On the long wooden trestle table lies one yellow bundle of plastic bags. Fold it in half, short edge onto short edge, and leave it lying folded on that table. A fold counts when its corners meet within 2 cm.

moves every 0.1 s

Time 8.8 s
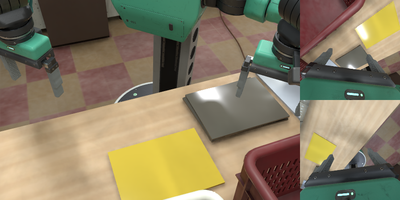C547 R443613359500600500409500542110e392594429 L567614347500600501410499543110e643598383

R500499502 L499499501500500500496
L492500501500499500500
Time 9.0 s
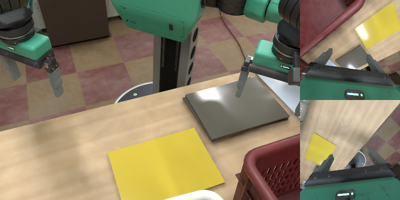C547 R444613359500600500409500542110e392594429 L567614347500600501409499542106e643598383

R499499501 L480503500500496500489
L466507498500493499500e477497478
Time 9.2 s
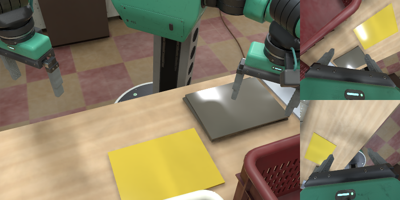C547 R444612359500600500409500542110e392594429 L562615347500600501408499539099e641598380

L455510497500491499492e472489475
L450511497499490499500e468486474
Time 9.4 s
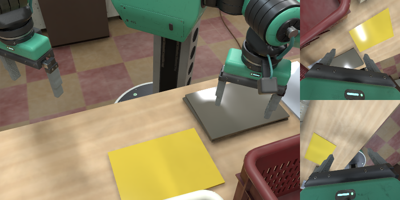C547 R443613359500600500409500542110e392594429 L551617346501600501405500532091e635596375

L450513497499490499492e465490474
L451515497499489499500e461494474
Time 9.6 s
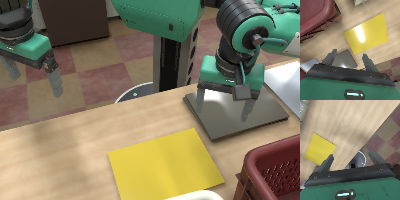C547 R443613359500600500409500542110e392594429 L541621345502600501403502525083e627594369

L452516497500489499491e461497476
L452519497500488499500e458500477
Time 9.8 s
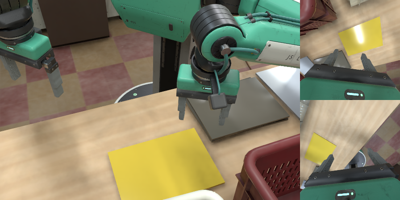C547 R443613359500600500409500542110e392594429 L531625344503600501401503517074e619593364

L453521497499488499491e460502480
R500499502 L454523498499488499500e460506482
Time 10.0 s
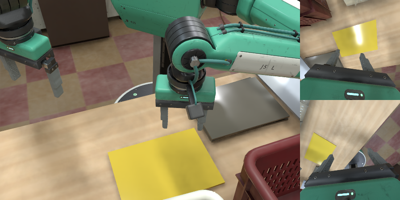C547 R443613359500600500409500542110e392594429 L521630343504600501400504507065e610593360

L456524498499487499490
L458527497500487499500
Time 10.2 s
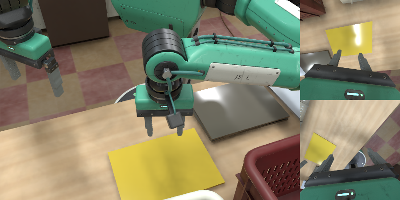C547 R443613359500600500409500542110e392594429 L511635342506600501400506498055e601595356

L459530497500486499494
L461534498499485499500
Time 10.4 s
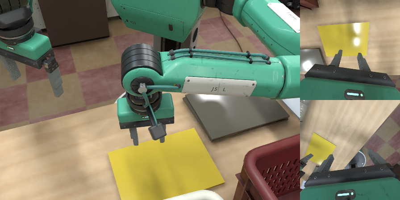C547 R443613359500600500409500542110e392594429 L503642341507600502401507487049e593597354

L465536498499485499500
L468539498499486499500
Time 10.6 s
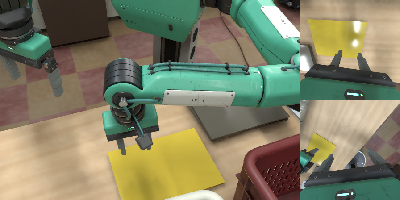C547 R443613359500600500409500542110e392594429 L495650340508600503403508476049e585601352

L471541498499488499500e470518497
L476539499500492500500e474515498
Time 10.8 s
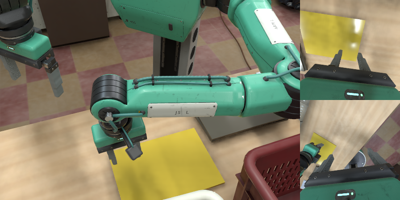C547 R443612359500600500409500542110e392594429 L489659340509600503406509468049e578604351

L483534500e483516500
L490525500
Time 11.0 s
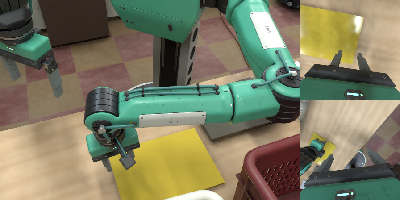C547 R443612359500600500409500542110e392594429 L486666340509600504406509467049e574608351

L494517500
L497512501499500500500
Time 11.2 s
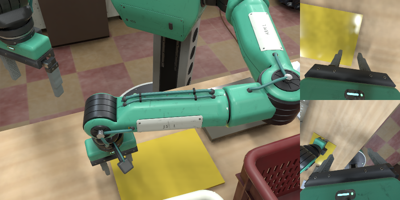C547 R443613359500600500409500542110e392593429 L485670340508600503406509467049e573610351

hold
hold
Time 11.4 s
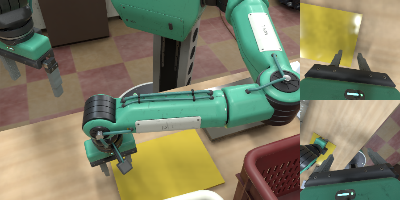C547 R443613359500600500409500542110e392593429 L485670340509600503406509467049e572610351

L500499501
hold
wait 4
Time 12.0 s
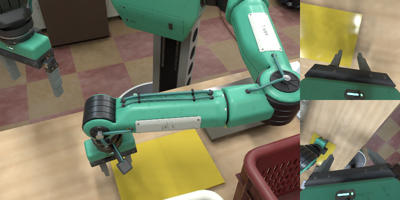C547 R443613359500600500409500542110e392593429 L485670340508600503406509467049e572610351

L501501501
L501503501
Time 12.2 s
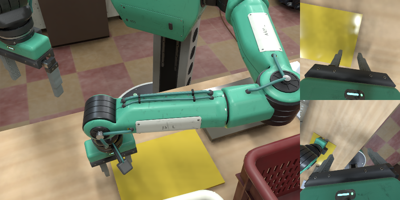C547 R443613359500600500409500542110e392593429 L485671340508600503406509467049e573610351

L501504500
L501504500
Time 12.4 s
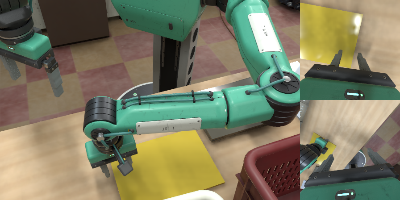C547 R443613359500600500409500542110e392593429 L485672339508600503406509467049e573611351

L501504500
L501504500
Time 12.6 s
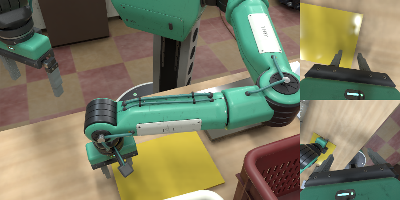C547 R443613359500600500409500542110e392593429 L485673339508600503406509467049e573612352

L501504500
L501504500
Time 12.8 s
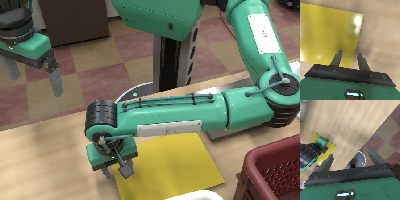C547 R443613359500600500409500542110e392593429 L486674339508600503406509467049e573612352

L501504500
L501504500
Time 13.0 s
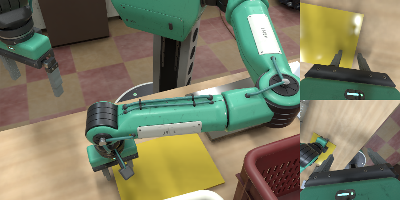C547 R443613359500600500409500542110e392593429 L486675339508600503406509467049e573613352

L500504501
L500504501
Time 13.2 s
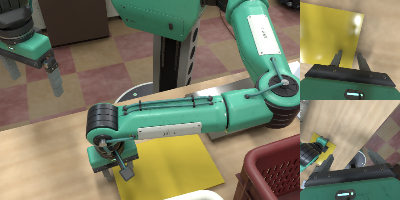C547 R443613359500600500409500542110e392593429 L486676339508600503406509467049e573613352

L500504501
L500503501
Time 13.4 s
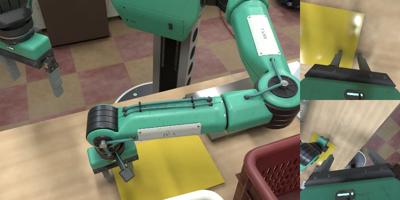C547 R443613359500600500409500542110e392593429 L486677339508600503406509467049e573614352

L500504501
L500505501
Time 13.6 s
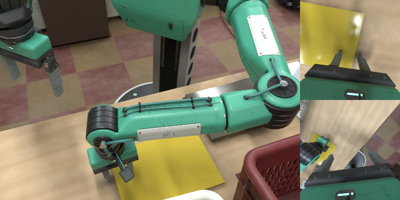C547 R443612359500600500409500542110e392593429 L486677339509600503406509467049e573614352

L500499501
hold
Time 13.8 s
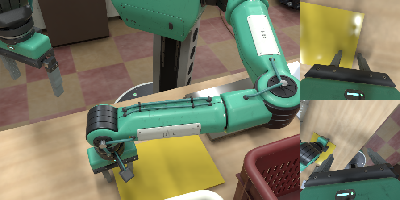C547 R443613359500600500409500542110e392593429 L486677339509600503406509467049e573614352

hold
hold
hold
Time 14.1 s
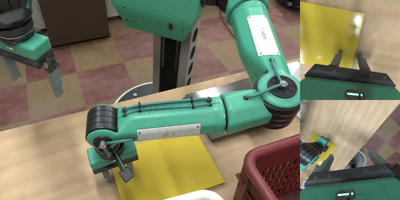C547 R443613359500600500409500542110e392593429 L486677339509600503406509467049e573614352

hold
L502501502500500501492
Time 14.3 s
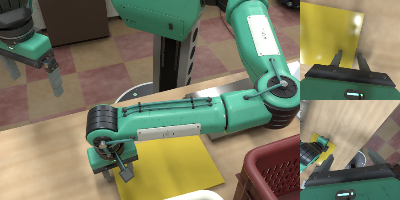C547 R443613359500600500409500542110e392593429 L486677339509600503406509467049e573614352

L504502502500500502483
L505502502
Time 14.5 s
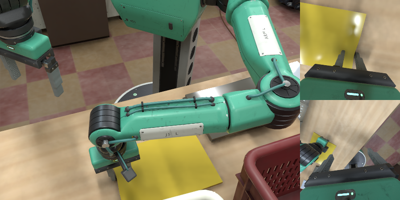C547 R443612359500600500409500542110e392593429 L487677339507600503406508467033e574614352

L505503502499500501496
L504502503497500507500
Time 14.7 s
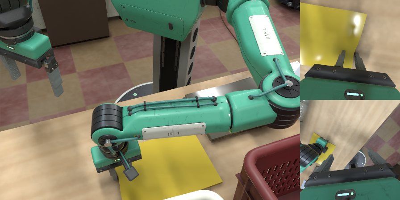C547 R443613359500600500409500542110e392593429 L487677339506600501406506467030e575614352

L504501502495500514496
L504500502494500518500
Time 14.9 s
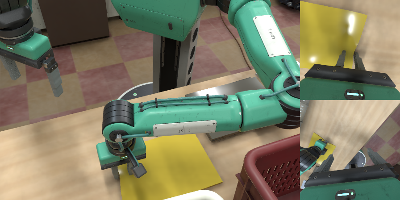C547 R443613359500600500409500542110e392593429 L488677340494600497406494467027e581615353

L504501502494500518494
L503501502494500518500
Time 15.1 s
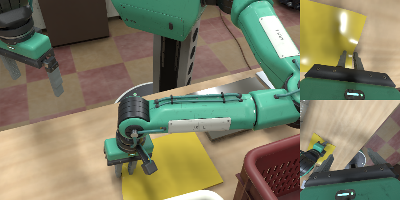C547 R443612359500600500409500542110e392593429 L488676340481598493408480468022e589617354

L503502502495500516493
L504504502498500506500
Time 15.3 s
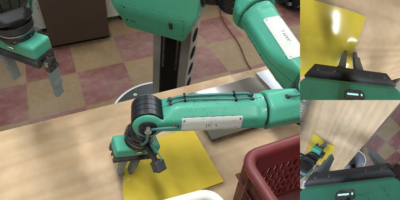C547 R443612359500600500409500542110e392593429 L489675340471595490410469468018e596618356

L504505502502500496491
L503506502505500488500
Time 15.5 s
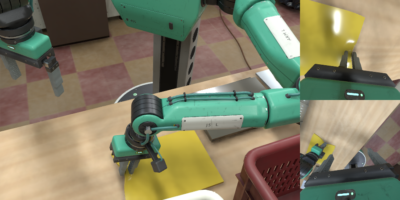C547 R444612359500600500409500542110e392593429 L489675340476597492409474468014e596618356

L504508502506500483493
L504507502506500482493e468492492
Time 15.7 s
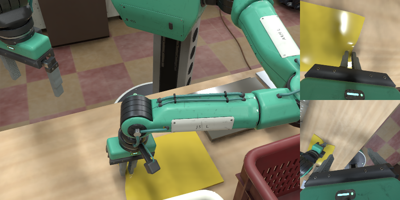C547 R443613359500600500409500542110e392593429 L490675340488599496407487467011e591617354

L503507502505500484494
L503506502503500489494
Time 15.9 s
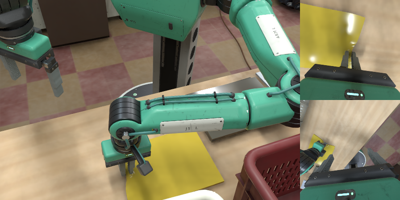C547 R443613359500600500409500542110e392593429 L490675340496600499406495467010e585614353

L502507502501500495495
L502506502500500498495
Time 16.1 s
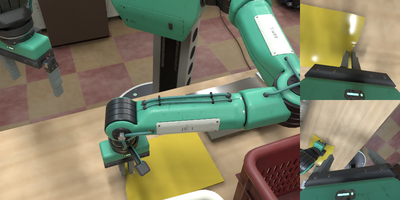C547 R443613359500600500409500542110e392593429 L490675340499600500406499467009e583614353

L502506502500500499495
hold
hold
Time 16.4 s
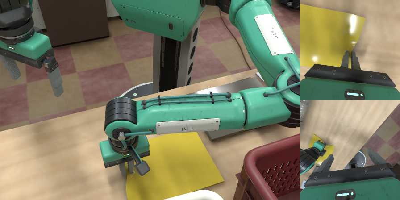C547 R443612359500600500409500542110e392593429 L490675340500600500406500467009e583614353

L501504502
L502500502
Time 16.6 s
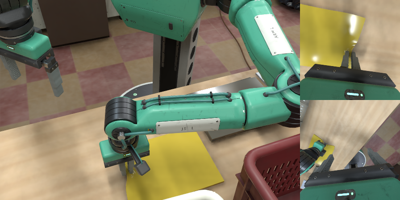C547 R443613359500600500409500542110e392593429 L490674340500600500406500467008e583614353

L503493503500500501500
L505485503499500503500
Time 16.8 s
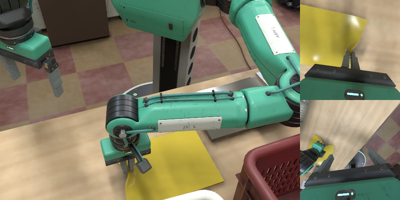C547 R443613359500600500409500542110e392593429 L491672341499600500406499467005e584613353

L511473505498500506500
L519463508497500507500
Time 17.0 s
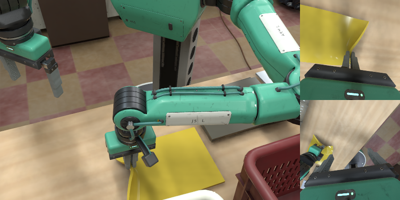C547 R443613359500600500409500542110e392593429 L494666342494600498406494467005e588612353

L526462510497500507500e537485507
L531467512498500507500e543487511
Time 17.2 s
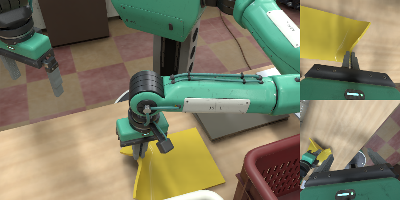C547 R443612359500600500409500542110e392594429 L500659344489599496406488467004e596608355

L535474513498500507490e546492515
L537480514498500507500e549495519
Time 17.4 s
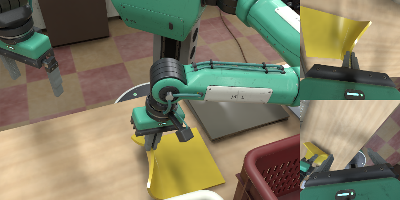C547 R443612359500600500409500542110e392593429 L507654346484598494407482467004e606606358

L535488514498500506500e544498520
L529493512498500505500e537498519
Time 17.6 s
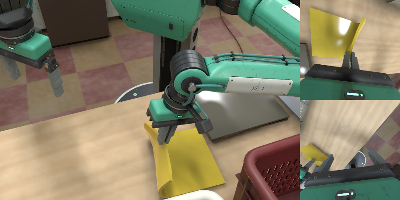C547 R444612359500600500409500542110e392593429 L515651349479597492408478467004e616606363

L517497507
L505498503
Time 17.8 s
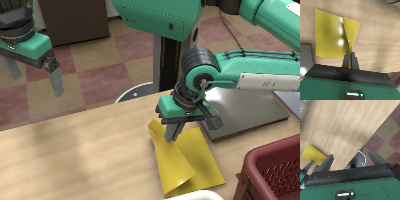C547 R444612359500600500409500542110e392593429 L518651350478597492408476467004e622605366

hold
hold
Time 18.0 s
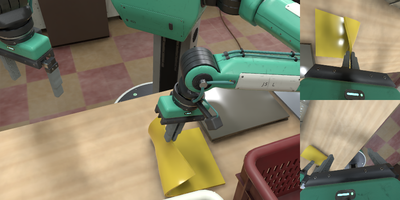C547 R443613359500600500409500542110e392593429 L518651350478597492408477467004e622605366

hold
hold
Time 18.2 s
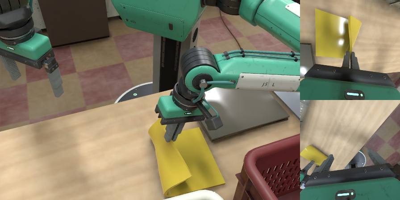C547 R444613359500600500409500542110e392593429 L518651350478597492408477467004e622605366

L500499501
hold
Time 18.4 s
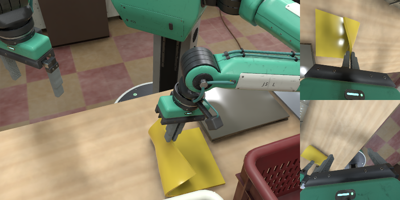C547 R444613359500600500409500542110e392593429 L518651350478597492408477467004e622605366

hold
hold
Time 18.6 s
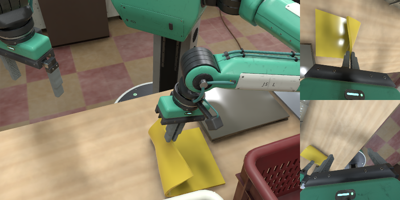C547 R444613359500600500409500542110e392593429 L518651350478597492408477467004e622605366

hold
L509500504499501502500
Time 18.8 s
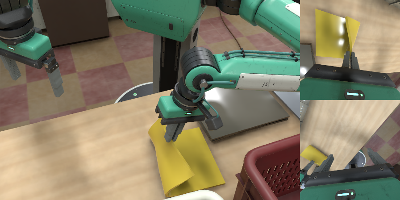C547 R443613359500600500409500542110e392593429 L518651350478597492408476468004e622605366

L519501508499502504500
L529504511498503506500
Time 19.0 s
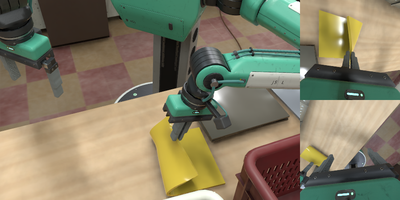C547 R443613359500600500409500542110e392593429 L523652352474596491409473469004e627605369

L534508513498503507500
L534513513498503508500
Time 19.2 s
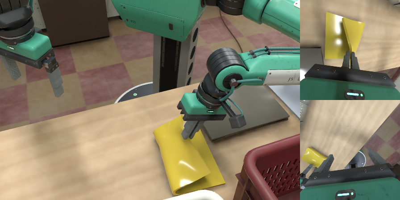C547 R444612359500600500409500542110e392593429 L531654354469595490410467472004e636606377

L532517512498504508500
L529522511498504507500
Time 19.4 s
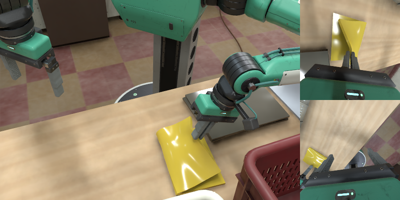C547 R444612359500600500409500542110e392593429 L538658357463592490411462475004e645606386

L526526510499503506500
L519525508
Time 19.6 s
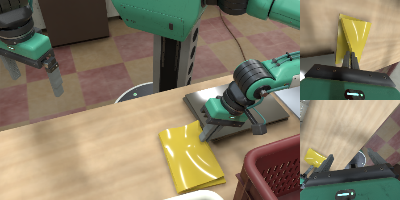C547 R444612359500600500409500542110e392593429 L543664358459591490412458477004e652605393

L512522505
L506517503
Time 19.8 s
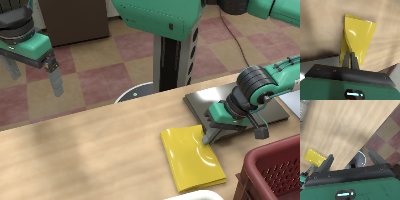C547 R444613359500600500409500542110e392593429 L545669359459591490412458477004e654605396

L504513502
L502506502499500500500
